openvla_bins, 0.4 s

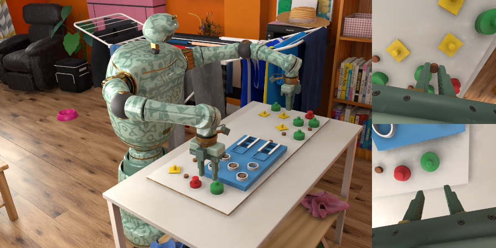R 74 168 1221, 6 90 43, 80 21 -56, 41. L 491 -82 1740, 7 90 43, 59 -39 71, 17. Base. Camera 786, -6 -90 -43

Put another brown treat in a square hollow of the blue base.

128 128 128 128 128 128 94 78 151 80 128 128 128 0 128 128 128
